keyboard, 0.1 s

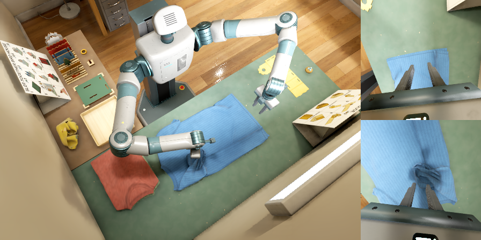R 84 1343 315, 0 100 0, 0 0 -100, 35. L 454 1271 555, 0 100 0, 55 0 -83, 46. Base. Camera 1452, 1 94 35, 100 -1 0

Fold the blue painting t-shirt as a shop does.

R> a7 r10 s9 e3 z4
